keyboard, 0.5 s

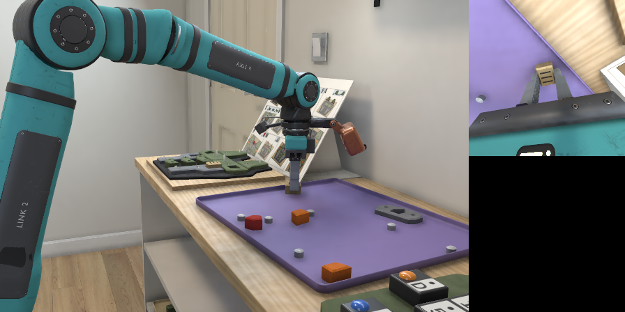R 144 305 1125, 0 100 0, 10 0 100, 27. Base. Camera 333, 0 21 98, 100 0 0

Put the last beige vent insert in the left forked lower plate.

> a28 r62 w34 q2 x11
